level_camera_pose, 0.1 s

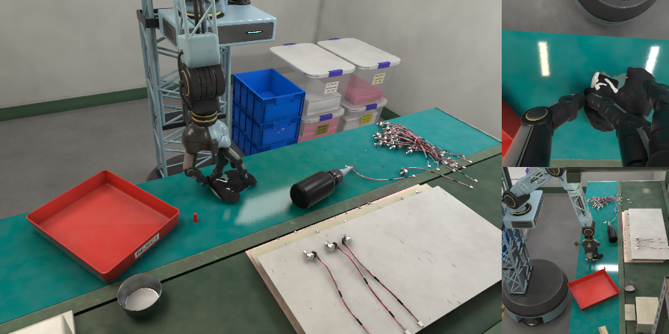R -83 591 722, 2 100 1, 88 -2 47, 0, tips 0 -11 176, 30 94 176, 0 10 178, -30 94 176. Camera 633, 4 61 80, 100 -6 0
R479648430502600501588498547000t500500500i500500500m500500500r500500500

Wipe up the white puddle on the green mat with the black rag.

R477647429502600501588498547000t500527484m500458473
